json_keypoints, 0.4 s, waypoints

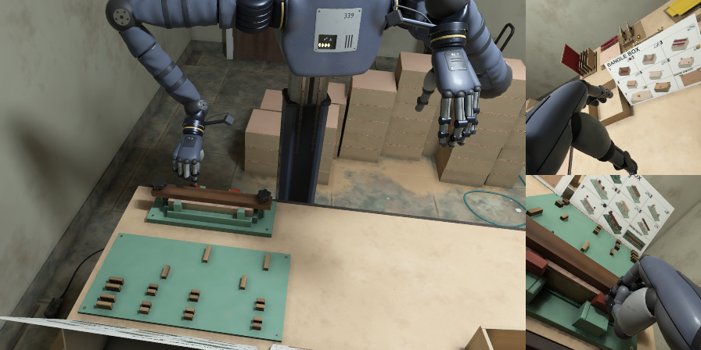R 265 -411 80, 28 -5 -96, 92 -26 28, 0, tips 22 44 80, 18 47 124, 6 44 74, -10 40 66, -22 38 60. L 575 61 463, 0 0 -100, -100 0 0, 96, tips 15 12 123, 21 -106 124, 4 -106 125, -13 -107 122, -28 -104 102. Base. Camera 1207 -367 902, -75 13 -65, 14 99 3
{"right": {"points": [231.4, -405.1, 194.6, 255.9, -408.0, 76.8, 274.4, -413.1, 82.4], "thumb": [21.5, 44.3, 80.2], "index": [17.5, 46.5, 124.1], "middle": [5.9, 44.0, 74.4], "ring": [-9.8, 39.9, 66.4], "little": [-22.4, 38.3, 59.9]}, "left": {"points": [575.4, 61.5, 583.2, 517.3, 61.4, 463.3, 633.3, 61.5, 463.2], "thumb": [15.1, 12.0, 123.1], "index": [21.1, -105.7, 124.2], "middle": [4.0, -106.2, 125.3], "ring": [-12.5, -106.9, 121.5], "little": [-28.1, -104.4, 102.2]}, "base": [0.0, 0.0, 0.000]}

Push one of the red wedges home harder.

{"right": {"points": [230.8, -405.2, 181.9, 255.1, -408.0, 64.0, 273.5, -413.2, 69.6], "thumb": [21.5, 44.5, 80.3], "index": [17.3, 47.4, 125.1], "middle": [5.9, 44.0, 74.3], "ring": [-9.9, 39.9, 66.3], "little": [-22.4, 38.3, 59.8]}, "left": {"points": [575.9, 61.3, 582.9, 517.8, 61.3, 463.0, 633.8, 61.4, 462.9]}}
